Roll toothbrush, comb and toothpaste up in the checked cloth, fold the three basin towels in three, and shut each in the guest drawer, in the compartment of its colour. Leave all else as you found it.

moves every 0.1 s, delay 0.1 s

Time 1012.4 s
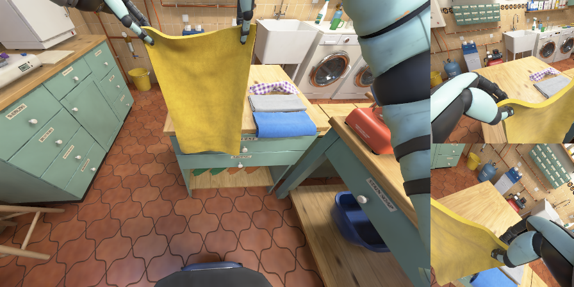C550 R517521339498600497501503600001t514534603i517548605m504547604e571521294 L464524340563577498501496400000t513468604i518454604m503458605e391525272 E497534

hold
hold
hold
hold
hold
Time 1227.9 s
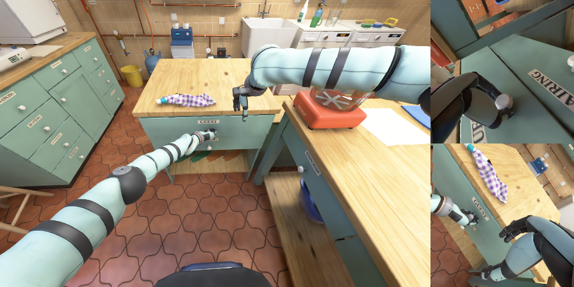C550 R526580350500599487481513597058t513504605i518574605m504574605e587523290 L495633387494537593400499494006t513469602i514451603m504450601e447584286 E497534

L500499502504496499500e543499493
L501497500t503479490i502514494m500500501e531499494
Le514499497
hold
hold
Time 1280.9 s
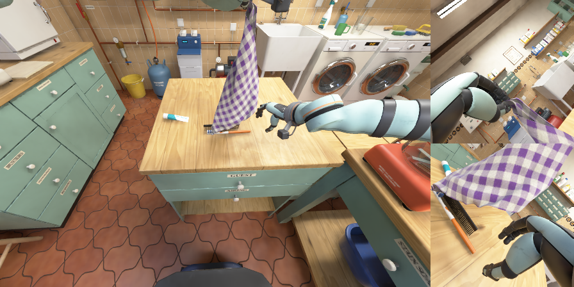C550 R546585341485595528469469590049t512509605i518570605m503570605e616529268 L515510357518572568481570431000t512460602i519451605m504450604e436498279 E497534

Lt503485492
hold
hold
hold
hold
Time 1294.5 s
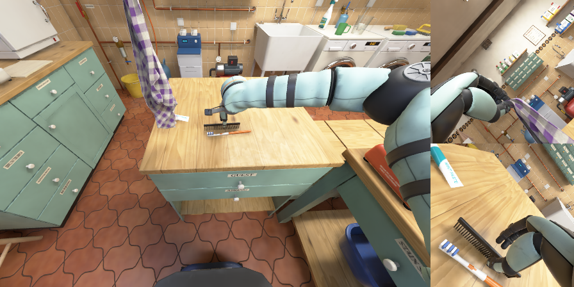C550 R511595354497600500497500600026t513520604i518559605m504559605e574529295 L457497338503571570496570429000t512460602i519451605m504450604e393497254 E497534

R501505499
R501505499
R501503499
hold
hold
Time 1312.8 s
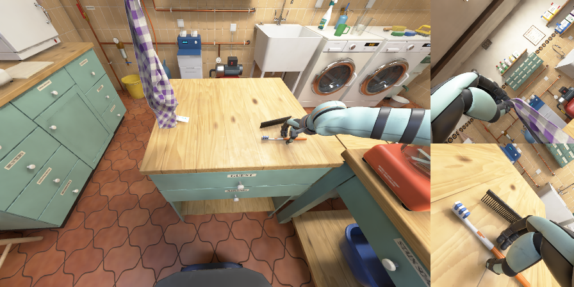C550 R573603341497600501501499600031t513516604i517562605m504558605e618531267 L457497339503571570496570429000t512460601i519451605m504450604e393497254 E497534

hold
Rt500502500m500501500
Rt500509500i500496500m500497500
Rt501516498i500492499m500494499
Rt501519497i500489499m500493499
Ri500491499
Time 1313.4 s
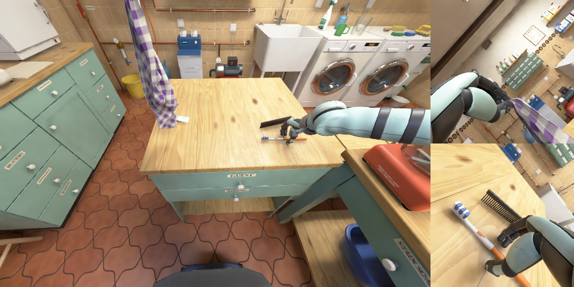C550 R573603341497600501501500600031t513518604i517563605m504561605e618531267 L457497339503571570496570429000t512460601i519451605m504450604e393497254 E497534

R500495499t499493501i500503501m500503501 L501499499
R500490498 L502499499
R500487498 L503499499
R499487498t500494501i500502500 L503499499
R499486498 L503499499
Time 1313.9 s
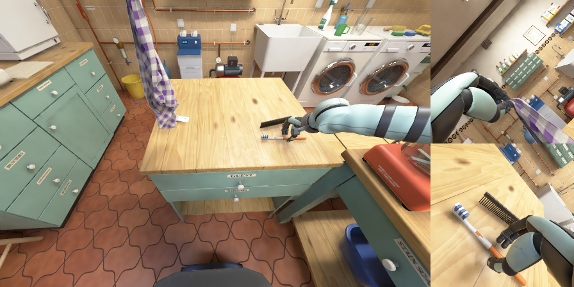C550 R573600341497600501501499600029t512519604i518561605m504561605e618530266 L458497339503571570496570429000t512460601i519451605m504450604e394497254 E497534

R501486499 L503499499
R496485497502498501500t500498500i500502500m500502500e500494497 L505499499
R487482493505496501500e500492496 L510500500500501500500
R481482490507494501500t500497500i500503500m500504500 L513500501500502500500
R479483489508493502500t500497500 L514500501500502500500
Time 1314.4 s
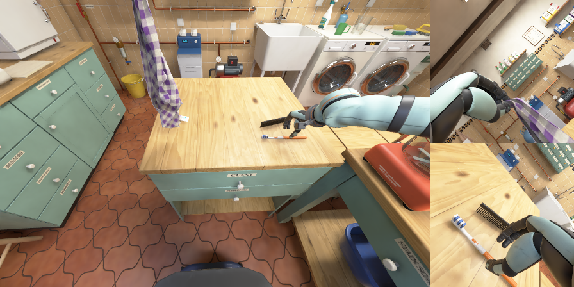C550 R570592339497600504498496600034t512516604i518563605m504562605e619526263 L461497339504572570495570429000t512460601i519451605m504450604e396495256 E497534

R478483489508493502500t500496500i500504500m500504500 L514500501500502500500
R478484490508493502500i500503500 L515499501500502500500
R478484490508494502500t500496500i500504500m500503500 L514500501500502500500
R478484489508494502500 L514502501501502500500
R477484489508493501500t500496500i500504500m500503500 L515501502501502499500e511496507
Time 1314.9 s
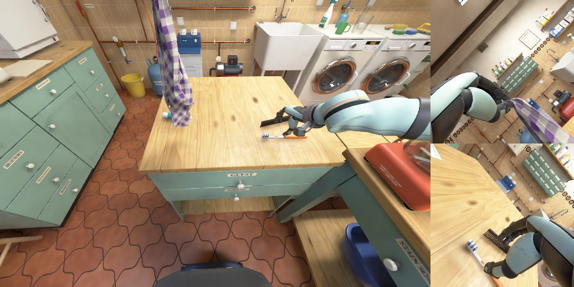C550 R559584334492598519486480597042t512512604i518567605m504567605e620525260 L470498340506572569492569428000t512460602i519451605m504450604e401494259 E497534

R477484488507493501500m500503500 L516500502500502499500
R480485487508492503500t501497500i500503500m500503500 L516500501500502500500
R483486487509491504500 L515501500500502500500
R485487488509491504500t500498500i500502500m500502500 L516500500
R486486489509490505500t500498500 L516500500501502500500
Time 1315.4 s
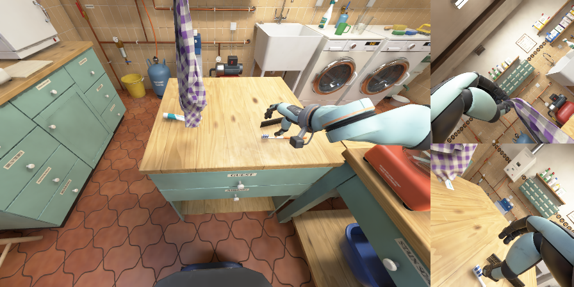C550 R548576329485593533473464589051t513508604i518571605m504571605e621525258 L479499342509572569490570429000t512460602i519451605m504450604e407492263 E497534

R487486489509490505500t500498500i500502500m500502500 L516500500
R487486488510490504500m500502500 L516500501500501500500
R489489490508492504500 L512500501500501500500
R495494495
hold
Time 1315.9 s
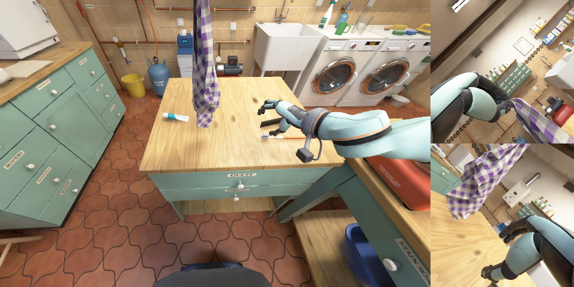C550 R540570324471585545462447576055t513506604i518573605m503573605e623527254 L488500343510572569488570429000t512460602i519451605m504450604e413492267 E497534

hold
hold
hold
hold
R499498499
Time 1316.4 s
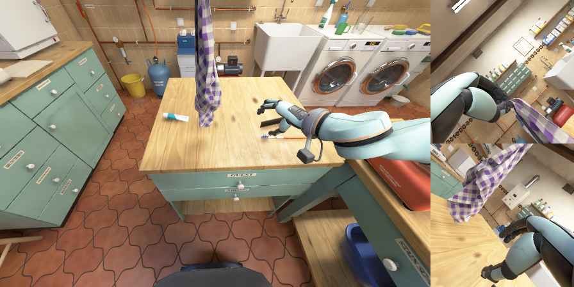C550 R540570324470584545462447575055t513506604i518574605m503574605e624527254 L488500343510571569488570430000t512460602i519451605m504450604e413492267 E497534

hold
hold
R499498499
hold
hold
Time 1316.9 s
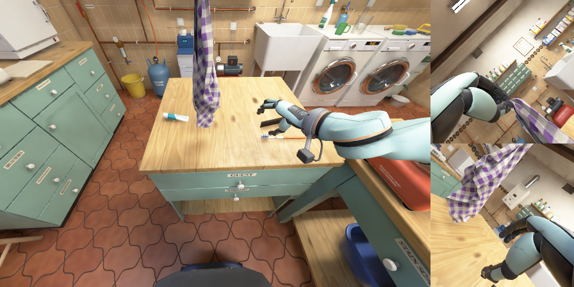C550 R540570324470584545462447576055t513506604i518574605m503574605e624527254 L488500343510571569488570430000t512460602i519451605m504450604e413492267 E497534

hold
hold
hold
hold
hold
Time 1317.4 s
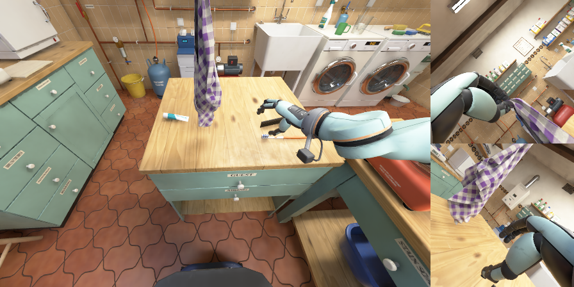C550 R540570324470584545462447575055t513506604i518574605m503574605e624527254 L488500343510571569488570430000t512460602i519451605m504450604e413492267 E497534

hold
hold
hold
hold
hold
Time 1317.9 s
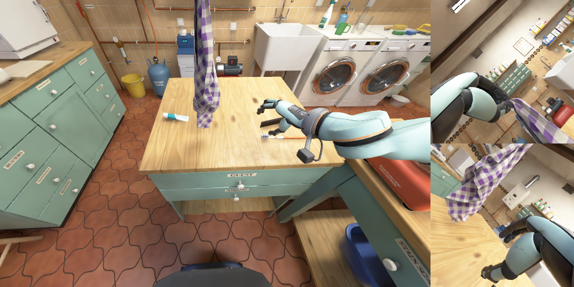C550 R540570324470584545462447575055t513506604i518574605m503574605e624527254 L488500343510571569488570430000t512460602i519451605m504450604e413492267 E497534

hold
hold
hold
hold
hold
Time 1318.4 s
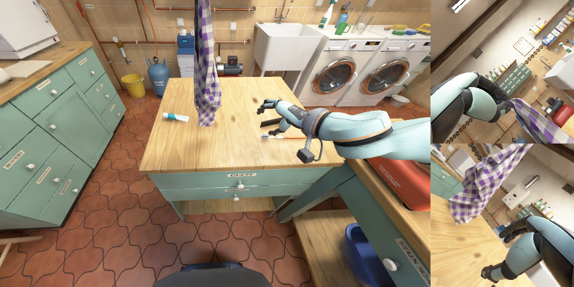C550 R540570324470584545462447575055t513506604i518574605m503574605e624527254 L488500343510571569488570430000t512460602i519451605m504450604e413492267 E497534

hold
hold
hold
hold
hold
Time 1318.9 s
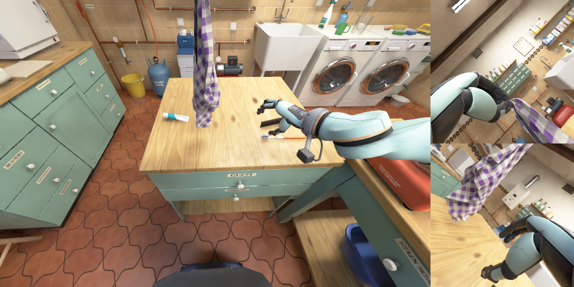C550 R540570324470584545462447575055t513506604i518574605m503574605e624527254 L488500343510571569488570430000t512460602i519451605m504450604e413492267 E497534

hold
hold
hold
hold
hold
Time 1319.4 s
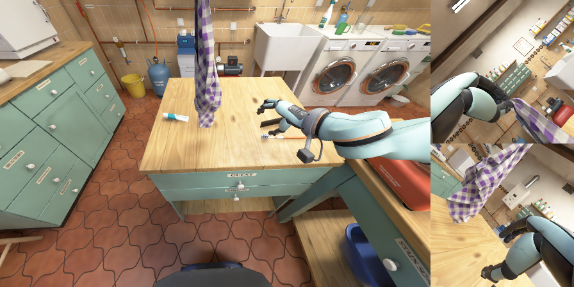C550 R540570324470584545462447575055t513506604i518574605m503574605e624527254 L488500343510571569488570430000t512460602i519451605m504450604e413492267 E497534

hold
hold
hold
hold
hold
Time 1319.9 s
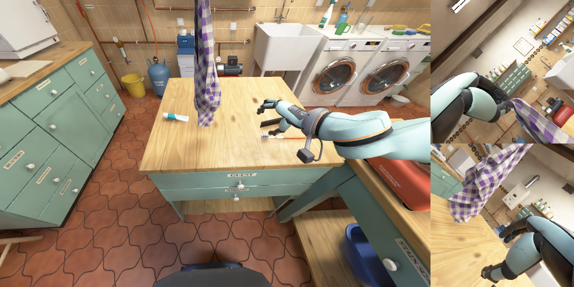C550 R540570324470584545462447575055t513506604i518574605m503574605e624527254 L488500343510571569488570430000t512460602i519451605m504450604e413492267 E497534

hold
hold
hold
hold
hold
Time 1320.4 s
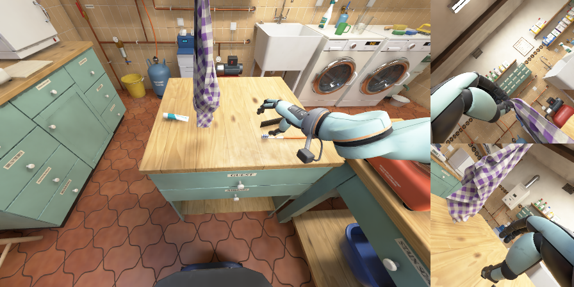C550 R540570324470584545462447575055t513506604i518574605m503574605e624527254 L488500343510571569488570430000t512460602i519451605m504450604e413492267 E497534

hold
R496491503500497499500
R492484506499493499500
R491481507499492499500
R492481507499492499500
R491481508499492500500
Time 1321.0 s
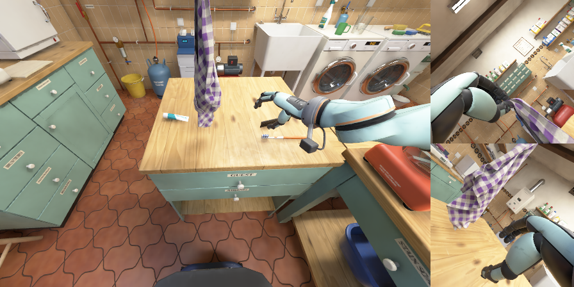C550 R538565327468585541455448573055t513506604i518574605m503574605e622524255 L488500343510571569488570430000t512460602i519451605m504450604e413492267 E497534

R491482509500492500500
R492483508500492499500
R493484507499493499500e489483506
R496489504500496500500e492488504 L499498498
hold
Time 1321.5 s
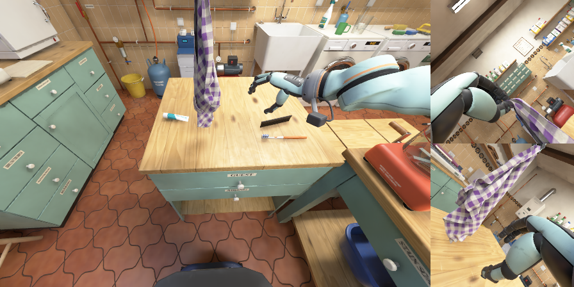C550 R534556332463586534444450566055t513506604i518574605m503574605e618517258 L488500343510571569488570430000t512460602i519451605m504450604e413492267 E497534

hold
hold
hold
R499498499
R497497498498502501500t500501500i500499500m500499500
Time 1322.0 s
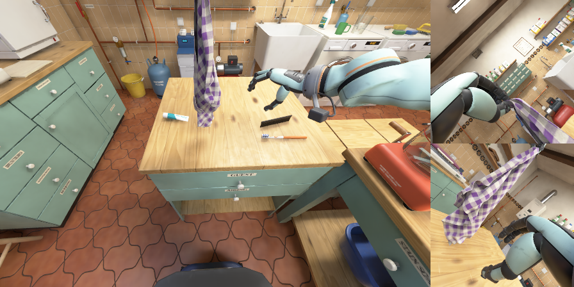C550 R534555332462586534444449565055t513506604i518574605m503574605e617516258 L488500343510571569488570430000t512460602i519451605m504450604e413492267 E497534

R494495495494507503500
R493494494491510505500t500502500i500498500
R492494494490510505500t500508500i500495500m500498500
R491494494490510505500t500501500i500499500m500499500
R491494494491511505500t500506500i500496500m500497500
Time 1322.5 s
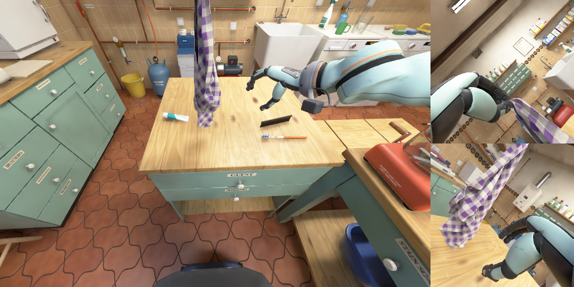C550 R530553330460588527458456579049t513509604i518570605m503572605e616515260 L488500343510571569488570430000t512460602i519451605m504450604e413492267 E497534

R492494493491511505500t499500500i500498500
R492494493490510505500t500503500m500499500
R491494492490510505500t500507500i500495500m500497500
R491494492491510505500t500501500i500499500m500499500
R491493493491510505500t500505500i500496500m500497500
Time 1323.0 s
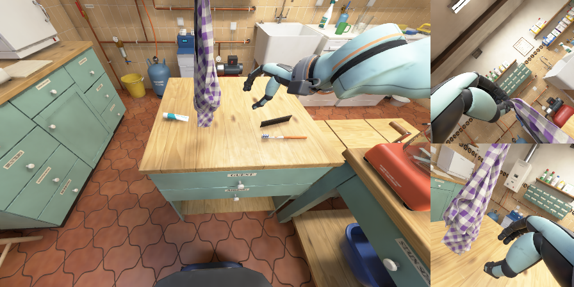C550 R525550326456588520480469593041t513514605i518566605m504569605e613512262 L488500343510571569488570430000t512460602i519451605m504450604e413492267 E497534

R491493494490510505500t500498500i500499500m500497500
R490493494491510508500t500499500i500499500m500498500
R488495494494509512500t500504500i500497500m500498500
R488496495496508514500t500501500i500498500m500498500
R489497495496507514500t500503500i500498500
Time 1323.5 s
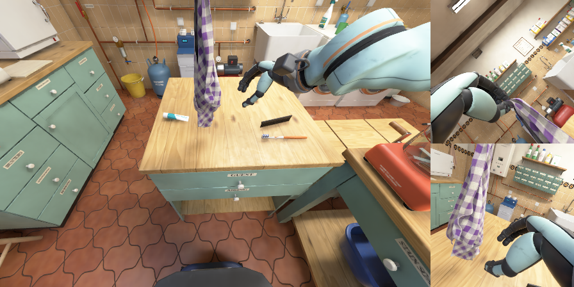C550 R519547323444582516502482598037t513516605i518564605m504566605e610509264 L488500343510571569488570430000t512460602i519451605m504450604e414492267 E497534

R488498495495507515500t500508498i500495499m500496499
R487497495495508515500t500501500i500499500m500499500e495501507
R486498495496508515500t500505500i500497500m500498500e494501508
R486498495496508515500t500497501i500500501m500498501
R487497495495508515500t500501500i500499500m500499500
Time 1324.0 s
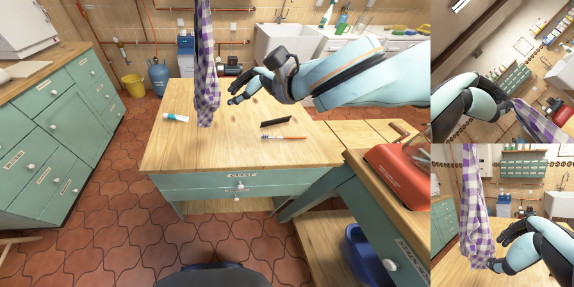C550 R511546321426564519520494598029t513520604i518560605m504563605e608511268 L488500343510571569488570430000t512460602i519451605m504450604e413492267 E497534

R487497495496508515500t500506499i500495499m500497499
R490497497497506511500t500499500i500499500m500497500
R495498498498503505500
hold
Rt500498500i500501500
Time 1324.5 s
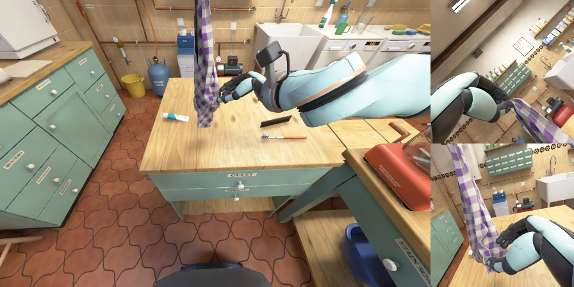C550 R505545320417551524530504595026t513520604i518559605m504560606e605513272 L488500343510571569488570430000t512460602i519451605m504450604e414492267 E497534

hold
R498499499
R495501500500499499500
R492503501500498498500
R492503502500498498500
R493503501500499498500
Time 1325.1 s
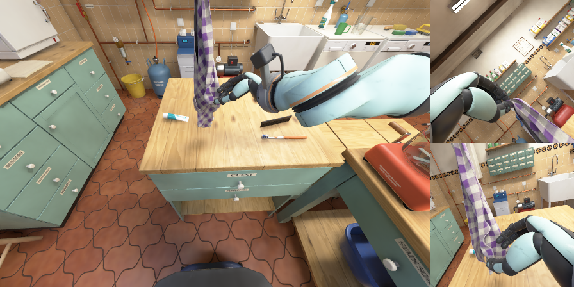C550 R503546321418552523529504596028t513519604i518559605m504559606e604513274 L488500343510571569488570430000t512460602i519451605m504450604e413492267 E497534

R493503500499499497500
R493502500
R492501499
R492501498
R493501498
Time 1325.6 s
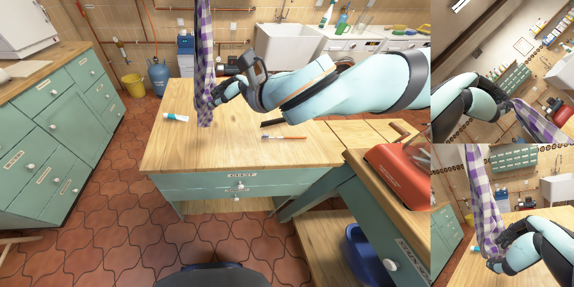C550 R500548321419555521528504596028t513519604i518559605m504559606e600512277 L488500343510571569488570430000t512460602i519451605m504450604e414492267 E497534

R493501498
R493501498
R495500498
R498499498
hold
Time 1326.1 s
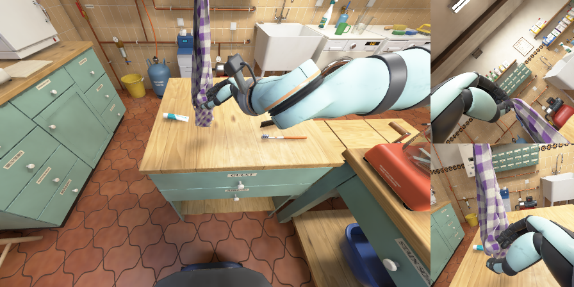C550 R496549321419555521528504596028t513519604i518559605m504559606e597513279 L488500343510571569488570430000t512460602i519451605m504450604e414492267 E497534

hold
hold
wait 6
R500498500500501498500t500502500i500498500m500497500
R501498502500503497500i500499500m500498500
R502498502499505497500t501510498i500494499m500496499
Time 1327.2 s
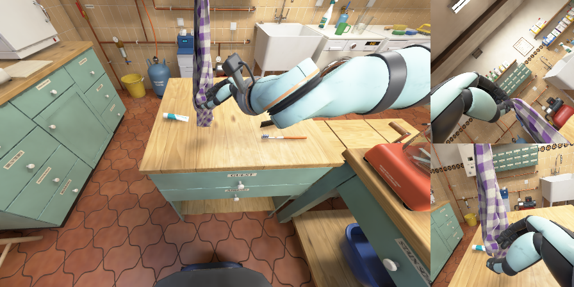C550 R496549321420556522529504596026t513520604i518559605m504558606e596512279 L488500343510571569488570430000t512460602i519451605m504450604e413492267 E497534

R501498502499505497500t500504500i500496500m500495499e492492501
R493500503t500503500i500496500m500495499e487495505
R486501503t500501501i500497500m500496500
R488502503i500496500m500496500
R494500501t500503500i500496500m500496500
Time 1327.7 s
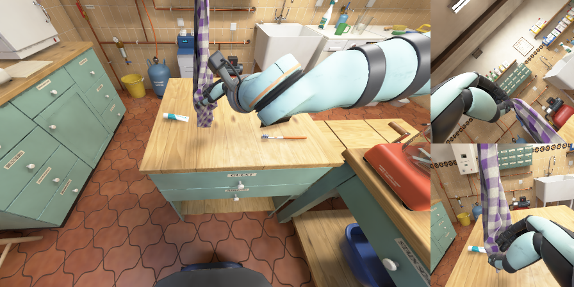C550 R493550324423559525534504594015t513525604i518553605m504552605e591510281 L488500343510571569488570430000t512460602i519451605m504450604e414492267 E497534

Rt500504500i500496500m500496500
R500498498t500504500i500496500m500496500
Rt500504500i500496500m500496500
Rt500504500i500496500m500496500
Rt499504500i500495500m500496500
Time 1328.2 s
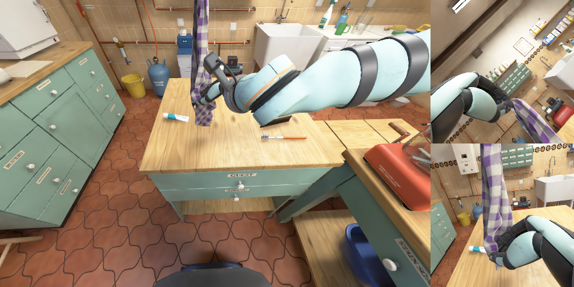C550 R492550324423559525534504594004t513530604i518547605m504546605e589510282 L488500343510571569488570430000t512460602i519451605m504450604e414492267 E497534

Rt499504500i500495500m500496500
Rt500504500i500495500m500496500
Rt500505500i500495499m500495500
Rt500506500i500494498m500495500
hold
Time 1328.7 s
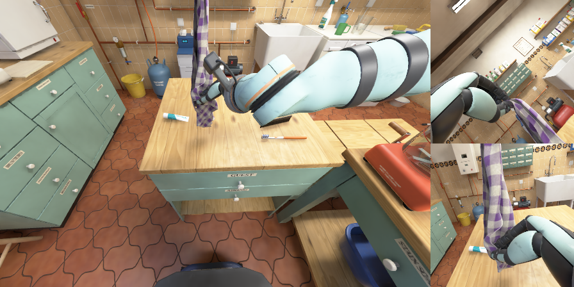C550 R492550324423559525534504594000t512533605i518543606m504541605e590510282 L488500343510571569488570430000t512460602i519451605m504450604e414492267 E497534

Rt500508499i500497499m500499500
Rt502514495i499492497m500496498
Rt503524490i498485493m501492495
Rt504530486i497481490m501490494
hold
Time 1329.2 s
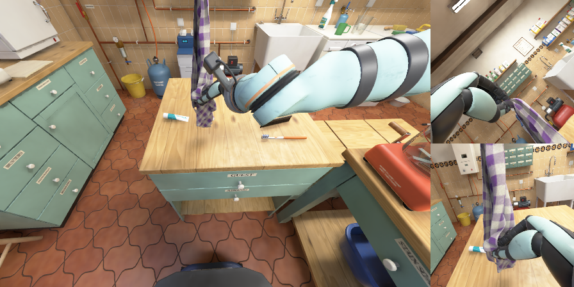C550 R492550324423559525534504594000t512537605i518541605m503538605e590510282 L488500343510571569488570430000t512460602i519451605m504450604e414492267 E497534

Rt504527488m502493496
Rt504526488
R500499499
hold
hold
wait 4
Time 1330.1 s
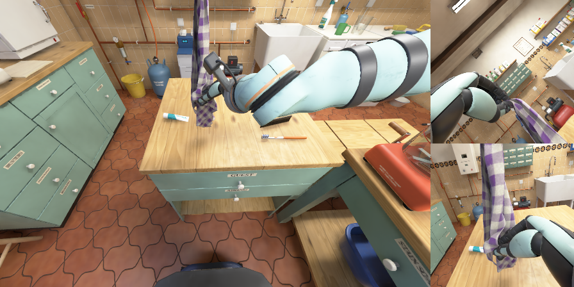C550 R492550324423559525534504594000t512540604i518542606m503537605e589510282 L488500343510571569488570430000t512460602i519451605m504450604e414492267 E497534

hold
hold
hold
hold
hold
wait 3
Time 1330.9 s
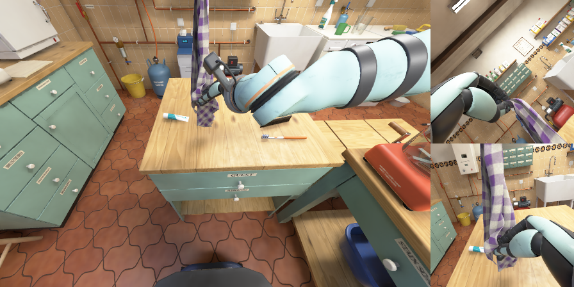C550 R492550324423559525534504594000t512541604i518543606m503536604e589510282 L488500343510571569488570430000t512460602i519451605m504450604e414492267 E497534

hold
hold
hold
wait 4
R509495501499498496500 L499499498498500500500
R518491503499496493500 L498501497496500500500
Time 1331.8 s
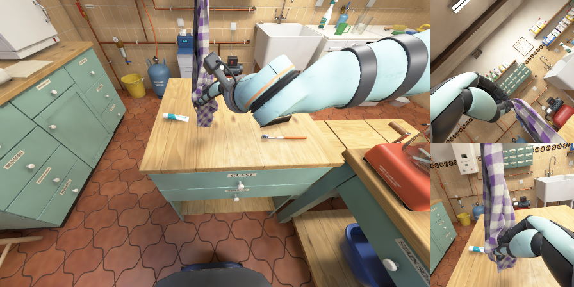C550 R492550324423559525534504594000t512541604i518543606m503536604e590510282 L488500343510571569488570430000t512460602i519451605m504450604e414492267 E497534

R521489503499496493500 L498500497496500501500
R521489502498496492500 L498500497497500501500
R520489502498495492500 L497501497496500500500
R518490502498495492500 L496501497496500501500
R518490501498496492500 L497501497496500501500
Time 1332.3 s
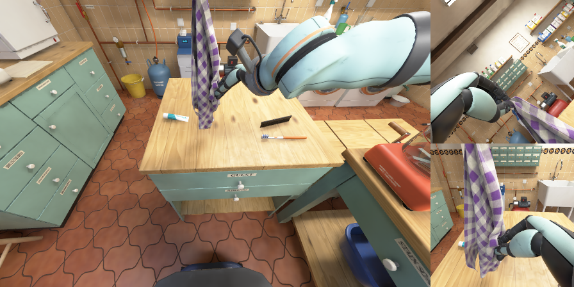C550 R503546326431570517526502596000t512541604i519544606m503536604e598507275 L486502342510576564488564425000t512460602i519451605m504450604e413491266 E497534

R519490501498496492500 L497501496496500501500
R518489501499496492500 L497501496495500501500
R517487501499496492500 L497502496494499501500
R516486502499496492500 L497503496493499500500
R515485502499497492500 L497504496493499501500
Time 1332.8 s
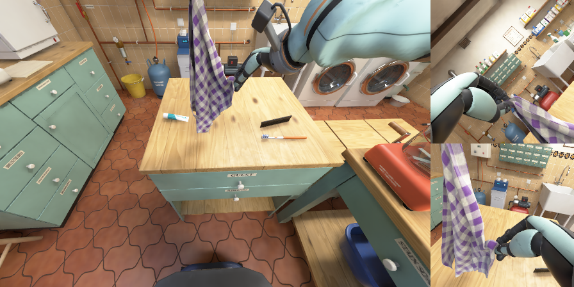C550 R514541327441580509519502598000t512542604i519544606m503536604e603505269 L485503341508582556487557419000t512460602i519451605m504450604e413491265 E497534

R514485502499497492500 L497505496493499501500
R515485501500496491500 L496505496493499501500
R515486501500496491500e500495495 L497504495493499501500
R515487502499497492500 L498504494492499501500e504497499
R515487502499497492500 L498504495492499501500
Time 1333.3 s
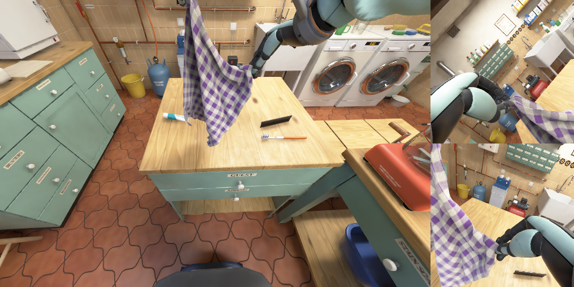C550 R524534328454589505512501599000t512543604i519544606m503536604e604503266 L483507339505589545487545412000t512460602i519451605m504450604e413490265 E497534

R514486501500496492500 L498504495493499501500
R512485501501496490500 L498508494491499501500
R509483500502496488500 L498510492488499501500
R508482499502496488500 L497511492486498501500
R507481499502497488500 L496511492486498502500
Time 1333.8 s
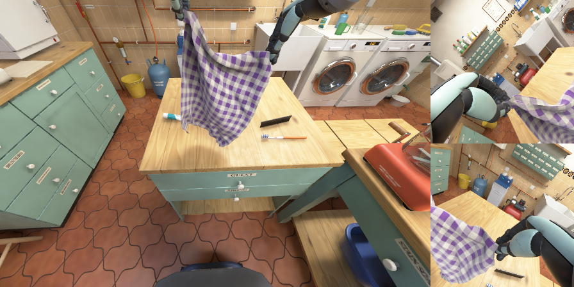C550 R532527329470595502505500600000t511544603i519543606m503536604e603500265 L482512336503596528488528405000t512460601i519451605m504450604e415489265 E497534

R507481499502497488500 L497511491487499502500
R507482499502496489500t505517491 L498510491488499501500
R504488499501497493500 L499505494492499501500
R501495499
hold
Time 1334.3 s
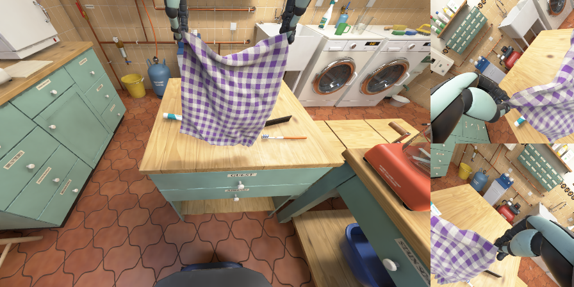C550 R536518329489599503498497600000t511547602i519542605m503536604e599496264 L481518331499600506490506401000t512460601i519451605m504450604e418489266 E497534

hold
L499499498
hold
hold
hold
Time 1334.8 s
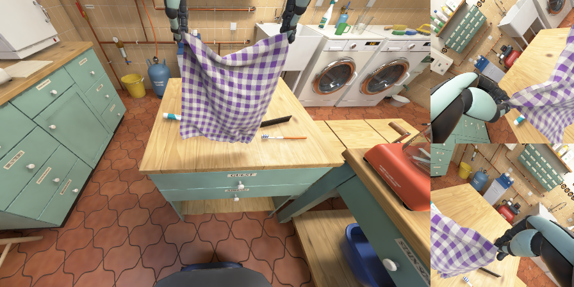C550 R536518329489599503498497600000t511547602i519542605m503536604e599496264 L481518331499600506490505401000t512460601i519451605m504450604e418489266 E497534

hold
hold
hold
hold
hold
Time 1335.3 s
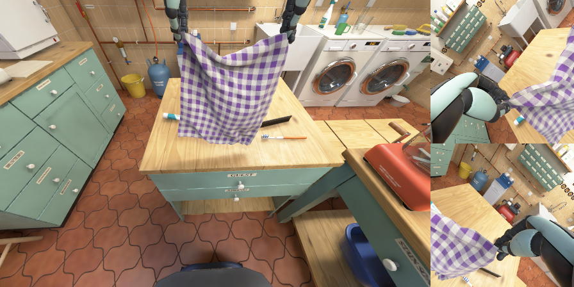C550 R536518329489599503498497600000t511547602i519542605m503536604e599496264 L481518331499600506490505401000t512460601i519451605m504450604e418489266 E497534

hold
hold
hold
hold
hold
